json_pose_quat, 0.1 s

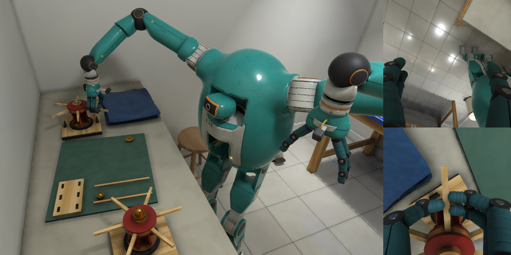R 324 -580 118, 0 0 -100, 85 53 0, 4, tips 0 -12 129, 12 9 130, -12 9 130. L 271 368 367, 0 0 -100, 0 -100 0, 126, tips 0 75 145, 12 -74 147, -12 -74 147. Base. Camera 848 466 792, -62 -54 -57, -67 74 4
{"right": {"position": [0.324, -0.580, 0.118], "rotation": [0.001, -0.484, -0.875, -0.001], "gripper": 0.004, "thumb": [0.000, -0.012, 0.129], "index": [0.012, 0.009, 0.130], "middle": [-0.012, 0.009, 0.130]}, "left": {"position": [0.271, 0.368, 0.367], "rotation": [0.000, 1.000, 0.000, 0.001], "gripper": 0.126, "thumb": [0.000, 0.075, 0.145], "index": [0.012, -0.074, 0.147], "middle": [-0.012, -0.074, 0.147]}, "base": [0.000, 0.000, 0.000]}

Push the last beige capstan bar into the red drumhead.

{"right": {"position": [0.328, -0.585, 0.118], "gripper": 0.000, "thumb": [0.000, -0.004, 0.124], "index": [0.012, 0.002, 0.126], "middle": [-0.012, 0.002, 0.126]}}
